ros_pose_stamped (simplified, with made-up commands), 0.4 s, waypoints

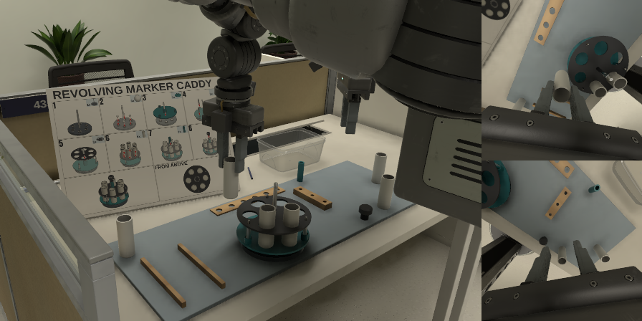R 450 -270 955, -1 0 -100, 70 -71 -1, 40. L 522 28 924, 1 0 -100, -98 -17 -1, 28. Base. Camera -41 581 1268, 64 -66 -39, -71 -70 3
right_pose: {position: {x: 0.4503, y: -0.2700, z: 0.9553}, orientation: {x: -0.925, y: -0.381, z: 0.003, w: 0.002}}
right_gripper: {position: 0.0405}
left_pose: {position: {x: 0.5218, y: 0.0278, z: 0.9238}, orientation: {x: -0.766, y: 0.643, z: -0.002, w: 0.003}}
left_gripper: {position: 0.0282}
base: {forward: 0.0000, left: 0.0000, turn_left: 0.000}

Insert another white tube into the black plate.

right_pose: {position: {x: 0.4497, y: -0.2701, z: 0.9551}, orientation: {x: -0.925, y: -0.381, z: 0.002, w: 0.002}}
left_pose: {position: {x: 0.4899, y: -0.0218, z: 0.9099}, orientation: {x: -0.766, y: 0.643, z: -0.001, w: 0.000}}
left_gripper: {position: 0.0231}
base: {forward: 0.0000, left: 0.0000, turn_left: -0.001}
